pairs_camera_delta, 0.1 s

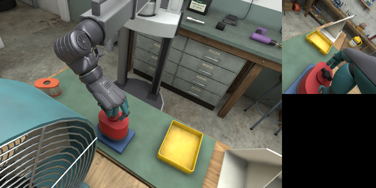R -91 56 562, -13 69 71, 90 39 -21, 55, tips 15 13 122, 24 83 123, 6 83 123, -9 31 76, -19 32 68. Camera 610, 13 -69 -71

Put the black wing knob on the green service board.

position x=+1 y=-1 z=+1 rotation rx=-1.9 ry=+10.0 rz=+10.3 grip=+1 thumb thumb_x=+0 thumb_y=+0 thumb_z=+0 index index_x=+0 index_y=+0 index_z=+0 middle middle_x=+0 middle_y=+0 middle_z=-1 ring ring_x=+0 ring_y=+0 ring_z=+0 little little_x=+1 little_y=+0 little_z=+2
